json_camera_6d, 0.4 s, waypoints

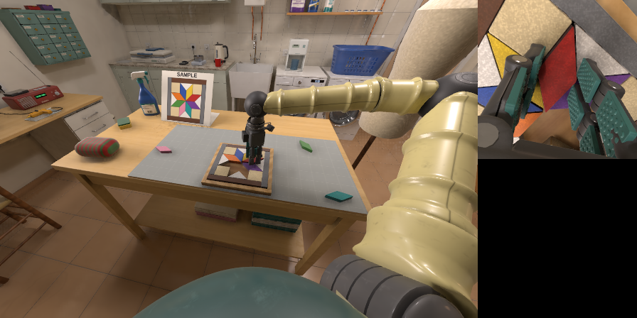R 61 -8 684, 0 75 66, 20 65 -73, 36. Base. Head -22 41. Camera 1362, 0 -75 -66
{"arm": {"position": [0.061, -0.008, 0.684], "rotation": [0.980, -0.131, 0.147, 0.197, 0.650, -0.734], "gripper": 0.036}, "base": [0.000, 0.000, 0.000], "head": [-0.387, 0.720]}

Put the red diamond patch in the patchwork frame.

{"arm": {"position": [0.061, -0.008, 0.683], "rotation": [0.980, -0.131, 0.147, 0.197, 0.648, -0.736], "gripper": 0.052}, "base": [0.001, 0.000, 0.001], "head": [-0.375, 0.720]}
